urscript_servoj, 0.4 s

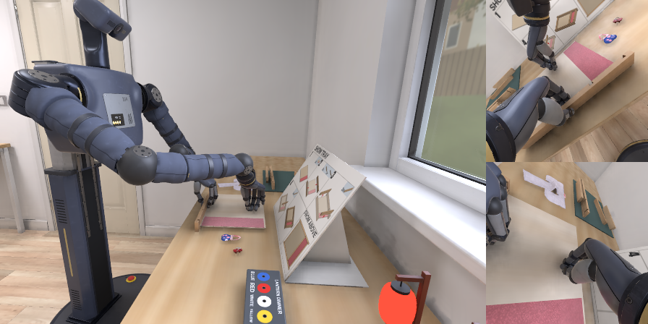R joints 60 7 -77 63 80 -51 -34, 553 104 24, 0 1 -100, 17 98 1, 0, tips 14 46 122, 21 50 125, 6 49 125, -12 51 122, -28 87 110. L joints 17 32 -60 129 -5 -92 68, 387 88 24, 4 -2 -100, -100 -6 -4, 5, tips 15 -35 124, 20 -57 125, 3 -55 125, -13 -53 122, -27 -52 108. Torso joints 676. Base. Camera 727 -731 408, -23 94 -24, 97 24 2
servoj([1.0557, 0.1138, -1.3481, 1.0947, 1.3968, -0.8922, -0.5868]) # right
rq_move(255) # right
set_thumb([0.014, 0.046, 0.122]) # right
set_index([0.021, 0.050, 0.125]) # right
set_middle([0.006, 0.049, 0.125]) # right
set_ring([-0.012, 0.051, 0.122]) # right
set_little([-0.028, 0.087, 0.110]) # right
servoj([0.2985, 0.5528, -1.0474, 2.2439, -0.0898, -1.6009, 1.1933]) # left
rq_move(240) # left
set_thumb([0.015, -0.035, 0.124]) # left
set_index([0.020, -0.057, 0.125]) # left
set_middle([0.003, -0.055, 0.125]) # left
set_ring([-0.013, -0.053, 0.122]) # left
set_little([-0.027, -0.052, 0.108]) # left
set_torso([0.676])
set_base([0.000, 0.000, 0.0000])

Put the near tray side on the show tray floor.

servoj([1.0452, 0.1037, -1.3551, 1.0677, 1.3955, -0.8878, -0.6032]) # right
rq_move(254) # right
set_thumb([0.020, 0.074, 0.106]) # right
set_index([0.019, 0.031, 0.116]) # right
set_middle([0.005, 0.041, 0.120]) # right
set_ring([-0.012, 0.052, 0.122]) # right
set_little([-0.028, 0.088, 0.110]) # right
servoj([0.3032, 0.5566, -1.0382, 2.2323, -0.0771, -1.5882, 1.1892]) # left
rq_move(255) # left
set_thumb([0.019, -0.068, 0.109]) # left
set_index([0.020, -0.034, 0.115]) # left
set_middle([0.004, -0.049, 0.122]) # left
set_ring([-0.013, -0.051, 0.121]) # left
set_little([-0.027, -0.051, 0.108]) # left
set_base([0.000, 0.000, 0.0003])
